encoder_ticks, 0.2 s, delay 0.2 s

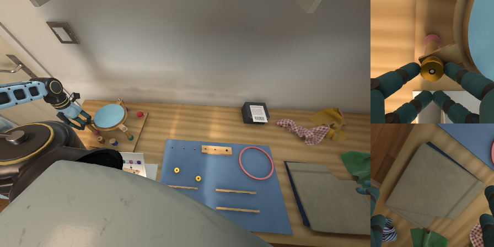R joints 86 94 -88 113 90 -88 -41, 378 -439 282, 0 0 -100, 50 87 0, 112, tips 19 -66 131, 19 66 131, -19 66 131, -19 -66 131. L joints 76 112 -110 88 97 -62 87, 190 638 142, -8 -4 -100, 41 -91 0, 25, tips 19 20 131, 19 -21 131, -19 -7 131, -19 8 131. Torso joints 804. Base. Head 29 57. Camera 113 34 710, 47 26 -84, 48 -88 0
3029,3118,1046,3332,3068,1048,1577,112,19,-66,131,19,66,131,-19,66,131,-19,-66,131,2916,3326,795,3045,3156,1337,3034,25,19,20,131,19,-21,131,-19,-7,131,-19,8,131,804,0,0,2048,2374,2700

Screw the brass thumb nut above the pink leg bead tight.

3028,3118,1045,3332,3067,1049,1577,112,19,-66,131,19,66,131,-19,66,131,-19,-66,131,2928,3327,787,3044,3111,1345,2623,5,19,10,128,19,-5,126,-19,6,125,-19,-5,125,805,0,0,2048,2374,2699
